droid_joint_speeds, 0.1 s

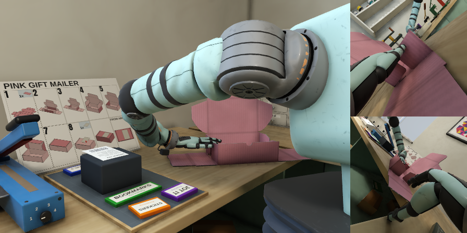R joints 17 82 -33 90 -33 64 56, 431 -347 835, 18 51 -84, 32 78 54, 75, tips 17 -2 105, 18 85 106, 3 85 106. L joints 75 43 -90 56 -25 70 48, 551 92 799, -4 -52 -85, 7 85 -52, 21, tips 46 -87 63, 27 -114 88, 3 -128 86. Torso joints 204. Base. Camera -318 511 1118, 92 -34 -17, -34 -94 1

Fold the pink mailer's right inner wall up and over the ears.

[-0.02, 0.10, 0.05, 0.12, 0.06, -0.06, 0.07, 0.00, -0.017, -0.016, -0.010, 0.000, 0.000, 0.000, 0.000, 0.000, 0.000, 0.00, 0.02, 0.00, 0.03, 0.00, -0.02, 0.00, 0.76, 0.000, 0.000, 0.000, -0.007, -0.012, -0.011, 0.006, -0.013, -0.001, 0.000, 0.000, 0.000, 0.00]
